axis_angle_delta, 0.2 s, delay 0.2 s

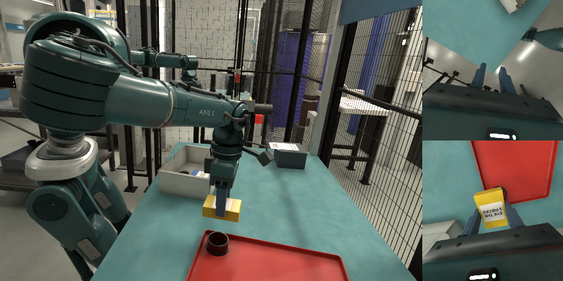R 352 -374 114, 0 0 -100, -48 -88 0, 52. L 387 235 182, 1 0 -100, -100 1 -1, 30. Base. Camera 175 -839 442, 27 90 -34, 96 -27 5

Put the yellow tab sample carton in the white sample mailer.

right position: -5.9 7.1 1.0; rotation: 0.01 0.41 -0.91 0.9; gripper: 4.0
left position: 0.0 0.0 0.0
base: 0.0 0.0 0.0
